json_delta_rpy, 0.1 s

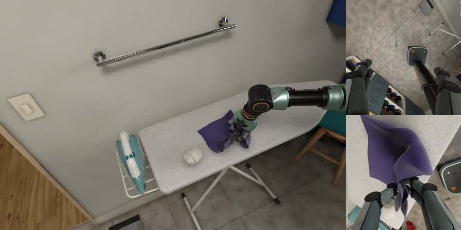R 405 -434 968, 27 -11 -96, -88 37 -29, 0, tips 0 -10 146, 12 4 147, -12 5 148. L 315 326 1340, 0 0 -100, 0 -100 0, 126, tips 0 75 145, 12 -74 147, -12 -74 147. Camera 352 158 1635, 36 -64 -68, -92 -39 -11

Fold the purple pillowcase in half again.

{"right": {"position": {"x": 7.0, "y": -6.8, "z": 4.7}, "rotation": {"roll": 0.5, "pitch": 2.0, "yaw": -0.1}}}
